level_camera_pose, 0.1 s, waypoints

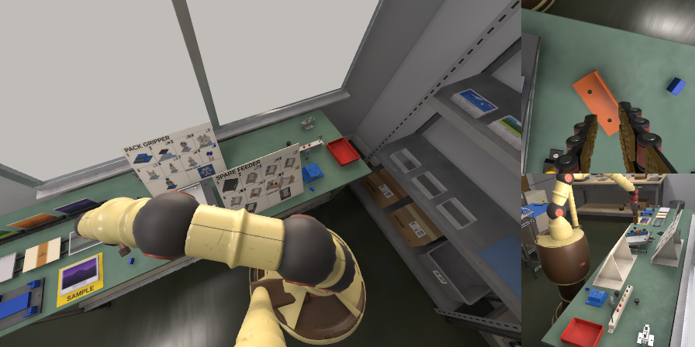R -502 825 128, -5 100 1, -79 -4 -61, 24. Base. Camera 947, 1 88 48, 100 -1 0
R374706282495600501421496439024 B500500500

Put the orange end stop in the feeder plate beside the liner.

R371713281498600500449499414024 B501499500
